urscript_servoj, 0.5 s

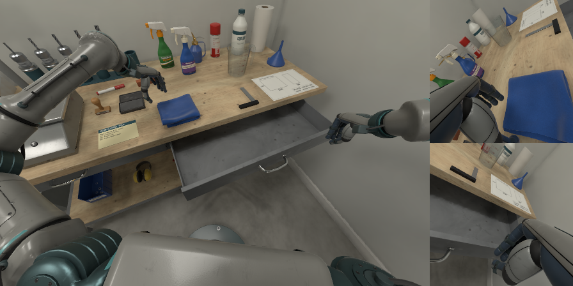R joints 47 107 147 126 71 73 -173, 455 -353 227, -1 -1 -100, 100 2 -1, 5, tips 15 37 122, 21 58 122, 4 58 123, -12 58 119, -28 60 108. L joints 114 67 81 94 -61 -78 26, 595 287 254, 0 0 -100, -92 38 0, 65, tips 15 -8 122, 21 -88 123, 4 -87 123, -12 -88 120, -28 -88 104. Torso joints 710. Camera 123 7 609, 58 6 -81, 10 -100 0
servoj([0.8205, 1.8606, 2.5628, 2.1990, 1.2343, 1.2823, -3.0125]) # right
rq_move(241) # right
set_thumb([0.015, 0.037, 0.122]) # right
set_index([0.021, 0.058, 0.122]) # right
set_middle([0.004, 0.058, 0.123]) # right
set_ring([-0.012, 0.058, 0.119]) # right
set_little([-0.028, 0.060, 0.108]) # right
servoj([1.9834, 1.1742, 1.4210, 1.6339, -1.0609, -1.3549, 0.4603]) # left
rq_move(77) # left
set_thumb([0.015, -0.008, 0.122]) # left
set_index([0.021, -0.088, 0.123]) # left
set_middle([0.004, -0.087, 0.123]) # left
set_ring([-0.012, -0.088, 0.120]) # left
set_little([-0.028, -0.088, 0.104]) # left
set_torso([0.710])

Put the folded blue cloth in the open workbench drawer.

rq_move(239) # right
servoj([2.0771, 1.1092, 1.3298, 1.6694, -1.2437, -1.4215, 0.9571]) # left
rq_move(68) # left
set_thumb([0.015, -0.006, 0.122]) # left
set_index([0.021, -0.089, 0.123]) # left
set_middle([0.004, -0.089, 0.123]) # left
set_ring([-0.012, -0.089, 0.120]) # left
set_little([-0.028, -0.090, 0.104]) # left
